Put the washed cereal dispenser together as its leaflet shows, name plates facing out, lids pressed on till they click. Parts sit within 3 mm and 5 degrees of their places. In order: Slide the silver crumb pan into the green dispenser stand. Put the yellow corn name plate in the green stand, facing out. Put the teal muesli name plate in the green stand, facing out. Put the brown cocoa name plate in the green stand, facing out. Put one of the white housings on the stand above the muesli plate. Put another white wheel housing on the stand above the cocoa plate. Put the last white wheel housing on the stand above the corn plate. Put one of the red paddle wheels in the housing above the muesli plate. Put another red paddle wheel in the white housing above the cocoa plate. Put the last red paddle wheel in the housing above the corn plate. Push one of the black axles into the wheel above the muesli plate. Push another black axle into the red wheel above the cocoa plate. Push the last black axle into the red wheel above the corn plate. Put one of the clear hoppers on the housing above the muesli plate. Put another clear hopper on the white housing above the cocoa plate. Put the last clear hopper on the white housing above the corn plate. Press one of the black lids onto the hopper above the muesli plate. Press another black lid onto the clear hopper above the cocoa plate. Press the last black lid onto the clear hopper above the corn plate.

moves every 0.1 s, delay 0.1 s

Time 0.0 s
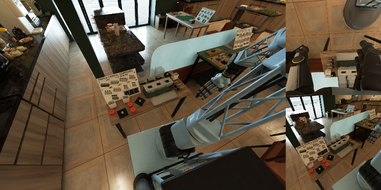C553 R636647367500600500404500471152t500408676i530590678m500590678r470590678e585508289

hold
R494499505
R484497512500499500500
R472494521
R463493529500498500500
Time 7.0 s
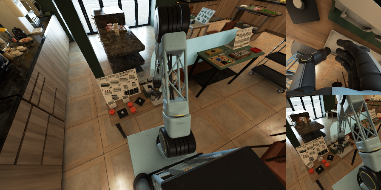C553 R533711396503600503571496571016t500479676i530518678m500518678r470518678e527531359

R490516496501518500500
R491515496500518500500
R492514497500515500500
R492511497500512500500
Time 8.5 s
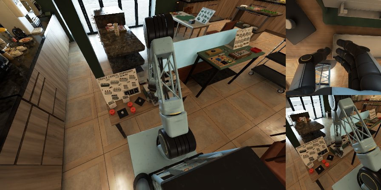C553 R527721394505600502591495540016t500479676i530518678m500518678r470518678e516540365

R499515500
R499510500
R500505500
R500504500
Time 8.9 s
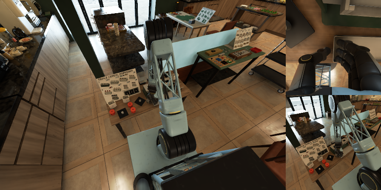C553 R527725394505600502592494539015t500479676i530518678m500518677r470518677e517544369

Rt500503500i500498501m500498501r500498501
Rt500505500i500497501m500497501r500497501
Rt500505500i500497501m500497501r500497501
Rt500505500i500496500m500496500r500496500
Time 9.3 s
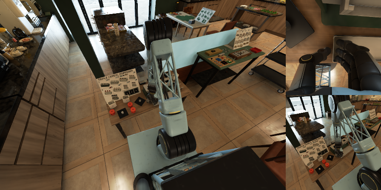C553 R527725395505600503592494539012t500481676i530516678m500516678r470516678e516544369

Rt500505500i500495500m500495500r500496500
Rt500505500i500495500m500495500r500495500
Rt500501500i500495500m500496500
Ri500495500m500496500r500496500
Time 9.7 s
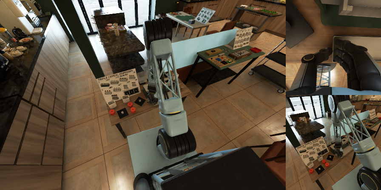C553 R527725395506600503592494539003t500486676i530512678m500512678r470513678e516544368

Rt500499499m500496500r500496500
Ri500501500m500501500r500496500
Rt500506498i500499500m500499500r500499500
Rt500515494i500494498m500495498r500495498
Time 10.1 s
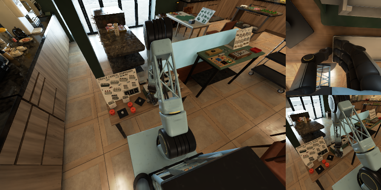C553 R527725395505600503592494539001t500485676i530509678m500509678r470510678e516543368

Rt500523490i500489496m500490496r500491496
R499503498501500502500t500523489i500488495m500488495r500489495
R500499498503500503500i500488495
R501496498506500504500i500487494
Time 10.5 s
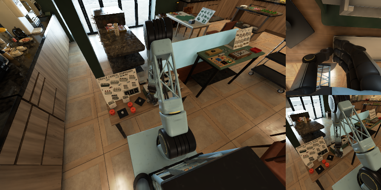C553 R527725395505600503592494539000t500489675i530509678m500509677r470510677e518543369

R501493498508500505500t500521489
R500491499509500505500
R499492500510500505500
R497494501509500505500
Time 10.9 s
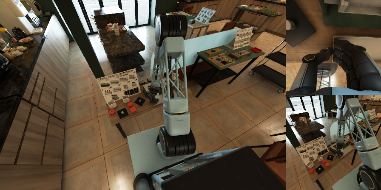C553 R527723394500599513592495539000t500489675i530509678m500509677r470509677e532540368

R496496503507500505500
R494498505505500503500e516502501
R491499508
R489499509
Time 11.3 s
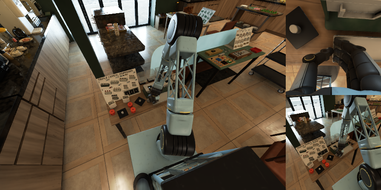C553 R525721395495597523592496538000t500489675i530509678m500509677r470509677e544540368

R490499510
R491500509500499501500
R491500508
R494499506501499500500
